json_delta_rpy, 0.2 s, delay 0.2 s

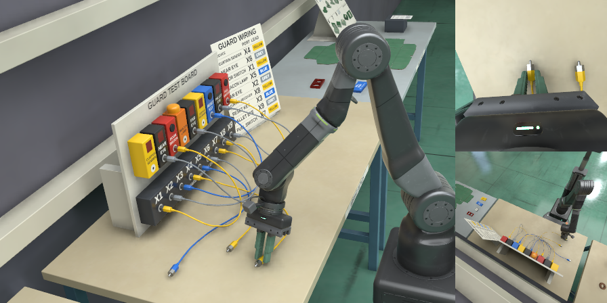R 438 186 18, 9 36 -93, 97 -23 0, 15. Base. Camera -36 1201 914, 42 -78 -46, -90 -42 -10

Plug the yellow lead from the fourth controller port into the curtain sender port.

{"arm": {"position": {"x": 6.4, "y": -2.0, "z": 26.5}, "rotation": {"roll": 0.0, "pitch": 0.0, "yaw": -5.0}, "grip": 0.00}}
